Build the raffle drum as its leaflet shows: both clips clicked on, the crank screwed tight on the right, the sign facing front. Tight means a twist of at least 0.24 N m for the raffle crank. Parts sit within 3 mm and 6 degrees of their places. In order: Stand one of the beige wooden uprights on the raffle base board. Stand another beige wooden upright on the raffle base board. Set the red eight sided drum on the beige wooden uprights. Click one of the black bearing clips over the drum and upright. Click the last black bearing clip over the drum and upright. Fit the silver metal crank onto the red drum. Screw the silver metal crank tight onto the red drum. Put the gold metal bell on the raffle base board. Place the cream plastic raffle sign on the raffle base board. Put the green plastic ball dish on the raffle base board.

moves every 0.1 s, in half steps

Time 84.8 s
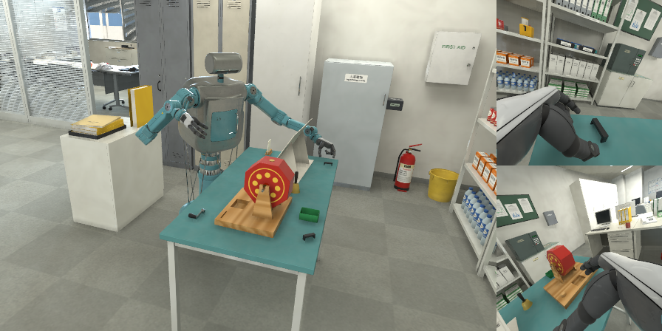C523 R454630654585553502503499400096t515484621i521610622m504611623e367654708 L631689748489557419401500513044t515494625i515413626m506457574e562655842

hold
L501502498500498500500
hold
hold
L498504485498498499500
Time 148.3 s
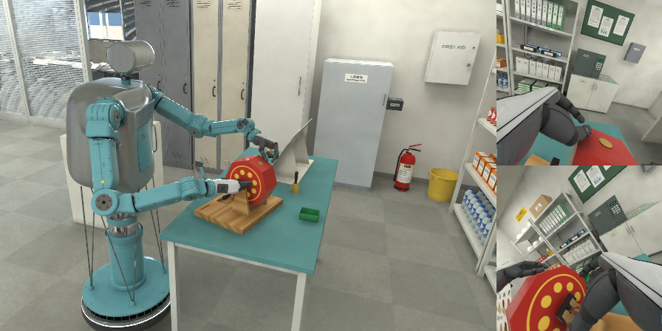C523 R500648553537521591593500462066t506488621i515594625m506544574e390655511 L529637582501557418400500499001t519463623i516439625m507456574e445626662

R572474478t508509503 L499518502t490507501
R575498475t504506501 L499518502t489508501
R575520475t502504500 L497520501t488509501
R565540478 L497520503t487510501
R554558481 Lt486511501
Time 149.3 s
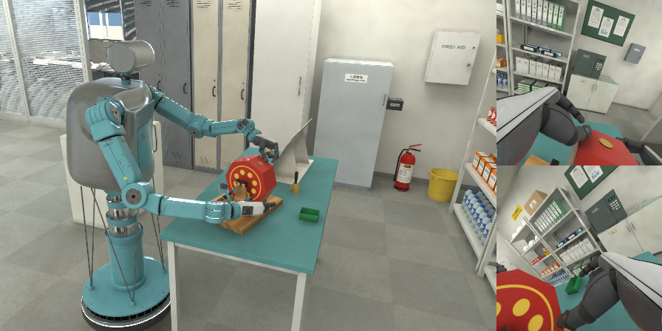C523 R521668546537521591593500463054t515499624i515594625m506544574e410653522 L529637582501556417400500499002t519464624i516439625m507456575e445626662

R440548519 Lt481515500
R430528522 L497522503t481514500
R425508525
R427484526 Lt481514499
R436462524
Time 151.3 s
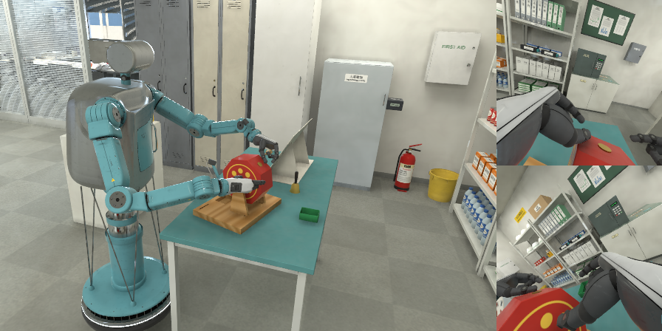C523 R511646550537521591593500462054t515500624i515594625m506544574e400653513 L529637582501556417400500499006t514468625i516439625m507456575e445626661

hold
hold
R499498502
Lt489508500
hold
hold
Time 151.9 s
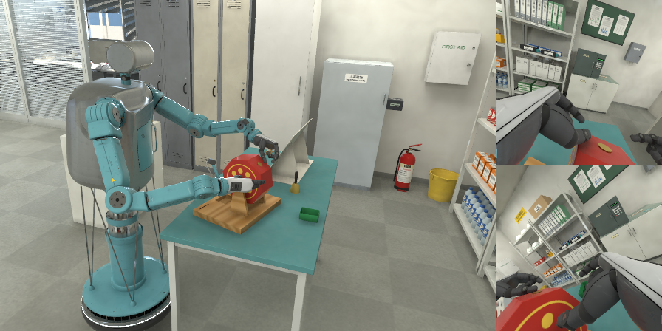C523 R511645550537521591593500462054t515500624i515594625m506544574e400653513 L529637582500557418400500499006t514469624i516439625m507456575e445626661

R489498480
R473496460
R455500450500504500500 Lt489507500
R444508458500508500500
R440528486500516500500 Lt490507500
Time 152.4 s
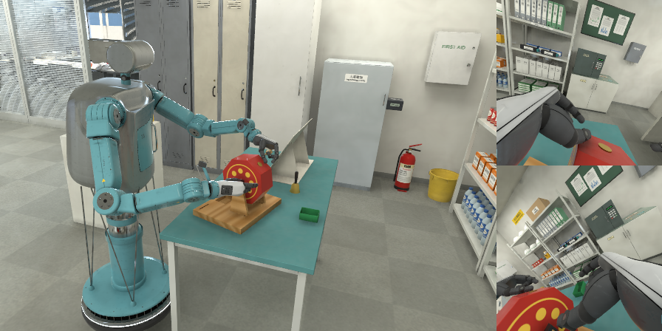C523 R502646541540521589591500459054t515500624i515594625m506544574e390653507 L529637582500557418400500499006t514468624i516439625m507456575e445626661

R437546514500522500500
R439552529502524501500
R446548533502524501500 Lt490507500
R461538526500518500500
R474526517500512500500
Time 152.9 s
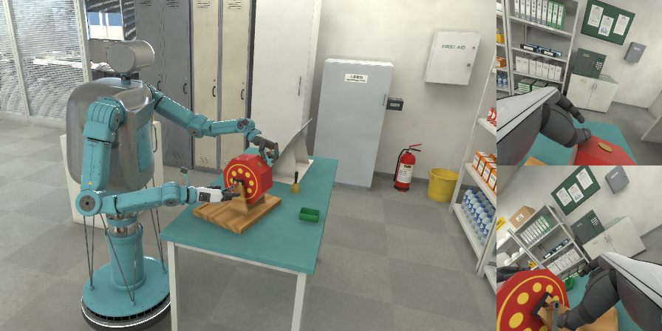C523 R488657546557521580581500442054t515500624i515594625m506544574e369661522 L529637582500557418400500499006t515468625i516439625m507456575e445626662

R487514509
hold
Lt490506500
hold
L497516503
L497500503
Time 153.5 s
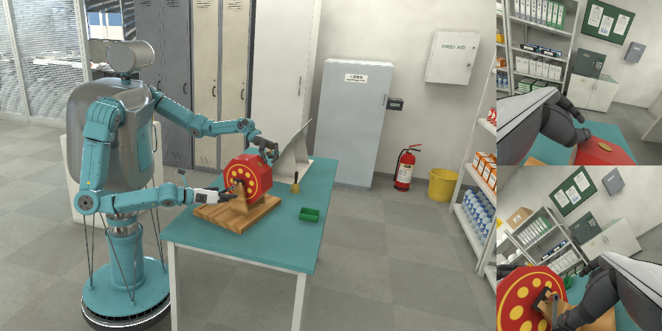C523 R486659547559521578580500440054t515500624i515594625m506544574e367661525 L529637582500557418400500499005t515468625i516439625m507456575e445626662

L497478503
L491462503
L481456507t496504500
L466468508501502498500t502500500
L452486512500504500500t508495500
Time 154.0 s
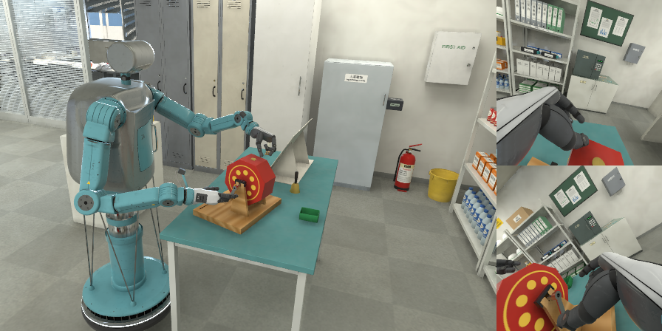C523 R486659547559521578580500440054t515500624i515594625m506544574e367661525 L525629583500558418400500500011t506474625i516439625m507456575e445627665

L445496515500504500500t508494500
L445498515500504500500e486520544
L446498513500504500500t503498500e490508551
L446498513502506501500
L455500511
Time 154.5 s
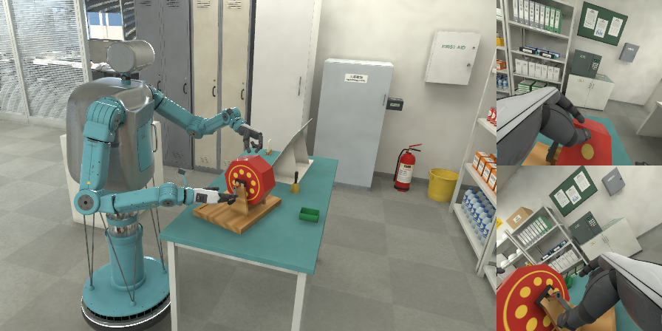C523 R486659547559521578580500440054t515500624i515594625m506544574e367661525 L510628587498558419400501503006t514468625i516439625m507456575e441632676

L466500508
L482500505
hold
hold
hold
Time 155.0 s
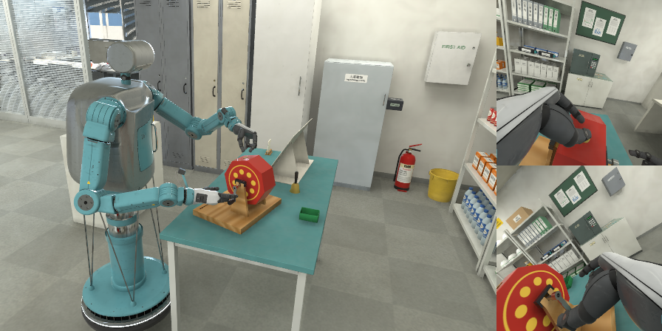C523 R486659547559521578580501440054t515500624i515594625m506544574e367661525 L505628588497558419400500504006t515468625i516439625m507456575e440634678

L503508499
L503526497
L503534497
L503530499
L500524500
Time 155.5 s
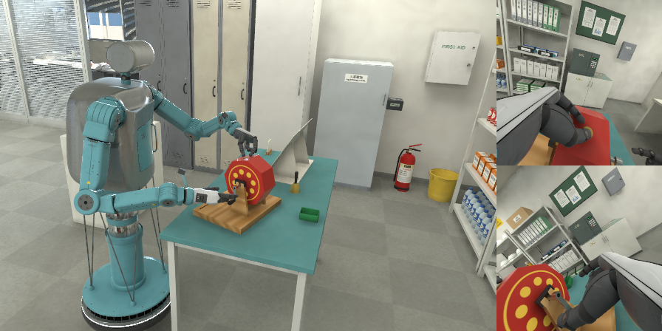C523 R486659547559521578580500440054t515500624i515594625m506544574e367661525 L506633588497558418400501504005t515468625i516441624m507456575e438636678

L500528500i499498501
hold
Li497492503
L501522498i497489504
Li496486505
Li496484505
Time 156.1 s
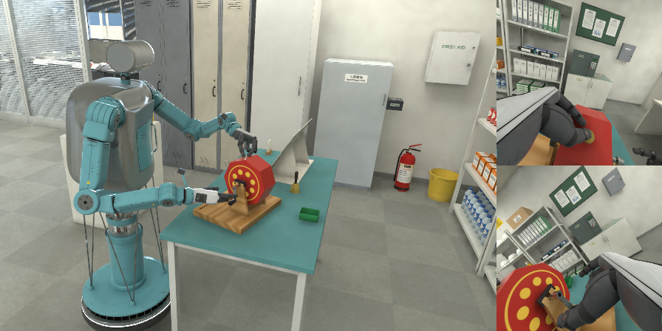C523 R486659547559521578580500440054t515500624i515594625m506544574e367661525 L506633588498557418400502504002t515468625i517447623m507456575e437637678

L501524496i496483504
Li496483503
Li496483502
Li496484502
Li496485502
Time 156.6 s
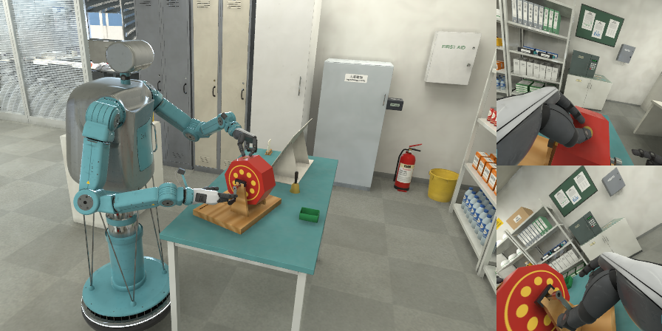C523 R486659547559521578580500440054t515500624i515594625m506544574e367661525 L506633588498557418400503504006t515468625i516439626m507456575e437637678

hold
L502528501
Li496490501
Li496492501
R507506504 L504526501i496494500
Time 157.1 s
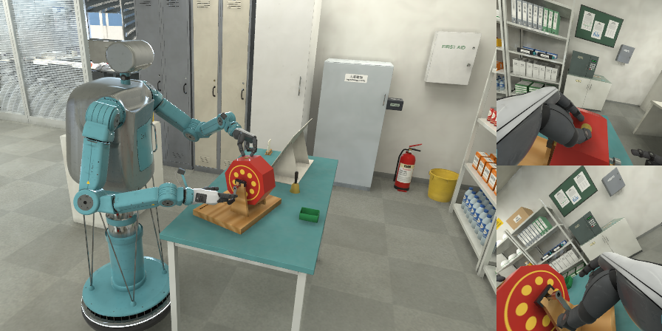C523 R486659547559521578580500440054t515500624i515594625m506544574e367661525 L506633588498557418400503504008t515468625i516434627m507456575e437637678

R515522511 Li496495500
R524536518 L503526503504500508500i496496500
R526544525 L501526503i496496500
R518548529 Li496496500
R499546531500500500500
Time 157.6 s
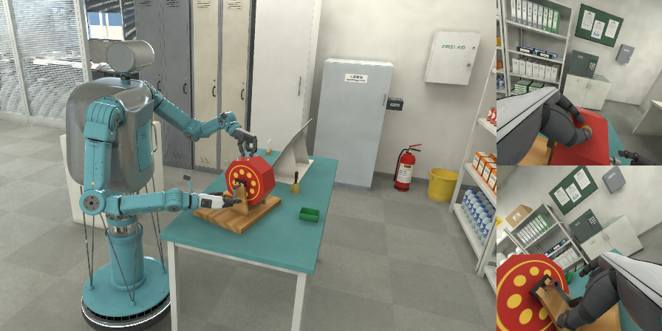C523 R490668552558521578580500440054t515500624i515594625m506544574e371662527 L506633588497556417400502505006t515468625i515438625m507456575e438637678

R483540528 Li496494501
R478530523
R485520514 Lt500499500
R494508506
R499504502
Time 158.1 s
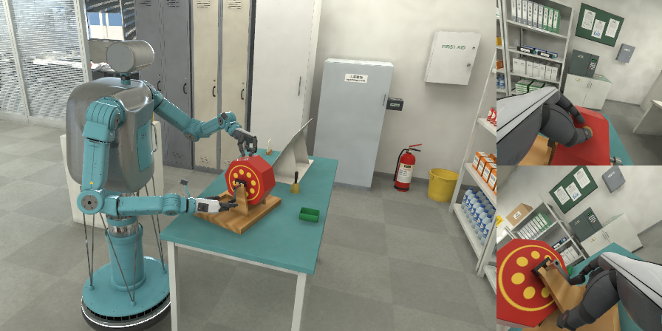C523 R486674558559521578580500440054t515500624i515594625m506544574e367662528 L506633588497557418400502505005t515468625i516440625m507456575e438637678

Li496492502
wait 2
Li495491502
R503502499
R503504497
hold
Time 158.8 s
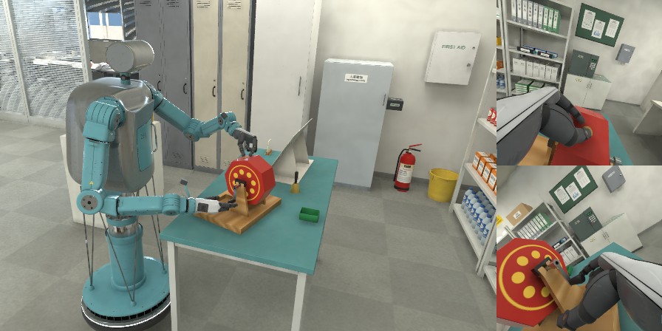C523 R486674557559521578580500440054t515500624i515594625m506544574e367662528 L506633588497556418400502505005t515468625i515439626m507456575e438637678

Li495491501
Li496491501
R502500501
R499500502
R496500505500498500500
R494502506
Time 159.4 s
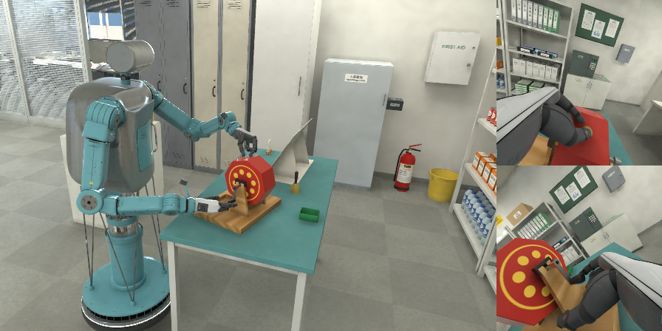C523 R486674558558521579580500440054t515500624i515594625m506544574e367662528 L506633588497556418400502505005t515468625i515439626m507456575e438637678

R492502506500500500500
R492502506
R494502506
R494504506 Li496491501
R492502506
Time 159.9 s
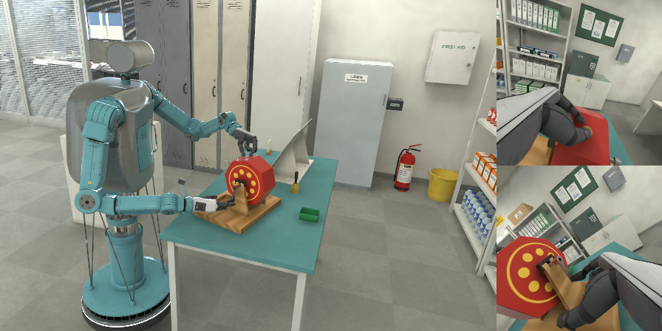C523 R483674560558521579580500440055t515500624i515595625m506544574e364662529 L506633588497556417400502505005t515468625i515439626m507456575e438637678

R492502506
R492502506i499498500
R491500508
R491500508
R492500506
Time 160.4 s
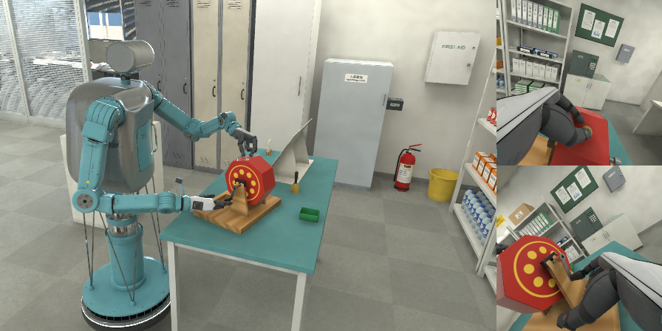C523 R480674562558521579580500440054t515500624i514594625m506544574e362662531 L506633588497556417400502505005t515468625i515438625m507456575e438637678

R492500504
R494500506
R496500505i501499501
hold
hold
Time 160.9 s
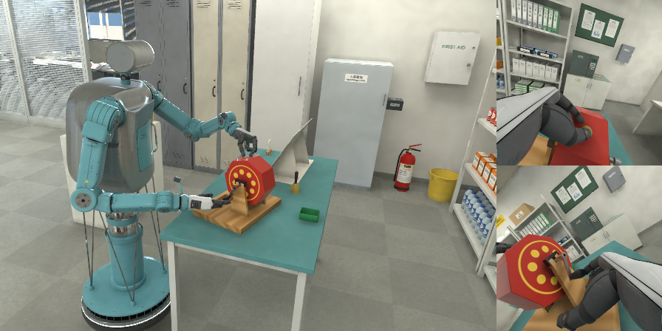C523 R479674563558521579580500440055t515500624i515595626m506544574e360662532 L506633588497556417400502505005t515468625i515438625m507456575e438637678

Ri501498500
Li496492501
Ri501498500
hold
R502500501
Li496492501
hold
Ri500499500
Li496493501
R501500503
R498498506
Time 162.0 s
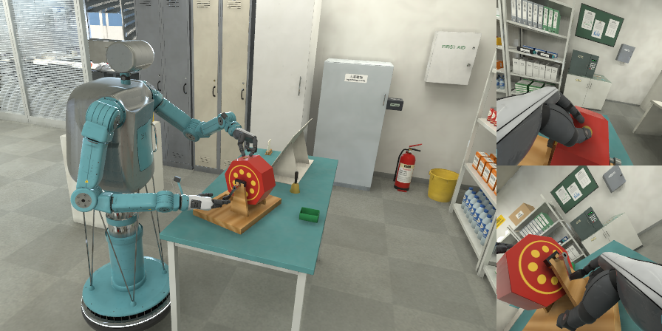C523 R479674563558521579580500440054t515500624i515594625m506544574e360662533 L506633588497556418400502505005t515468625i515438625m507456575e438637678

R496496507500502500500
R494496506
R494496506
R496496507
R496496507
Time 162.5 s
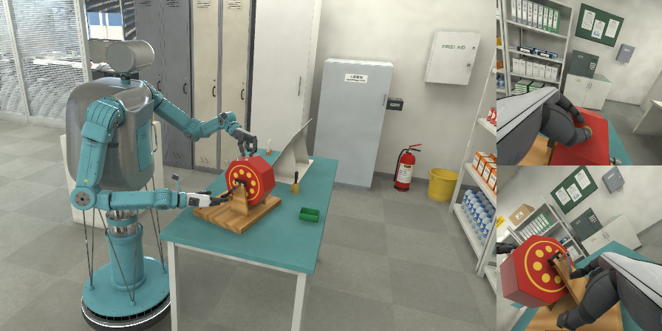C523 R477672565559521578580500440054t515500624i515594625m506544574e357662537 L506633588497556418400502505005t515468625i515438625m507456575e438637678

R495496509i500499501
R495494509 Li496493502
R496494507
R496494505
R494494506
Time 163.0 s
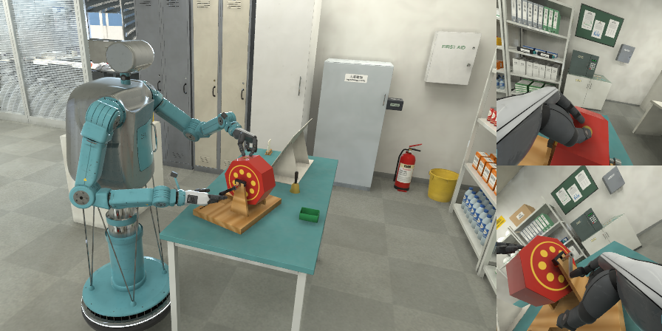C523 R475670567559521578580500440055t515500624i515595626m506544574e355662539 L506633588498556417400502505005t515468625i515438626m507456575e438637678

R494494506i501497500
R494494505
R496492505 Li496493500
R496492505
R496492505
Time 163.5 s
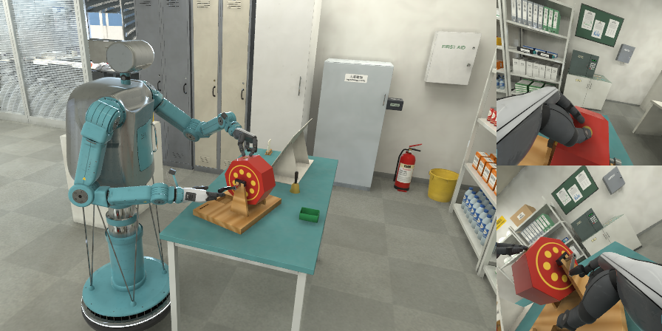C523 R473668568559521578580500440054t515500624i515593625m506544574e353662542 L506633588498556418400502505005t515468625i515439625m507456575e438637678

R497492503i500499500 Li496493501
R497490503
R497490503
R497492503i501500500
R497490503 Li496492501
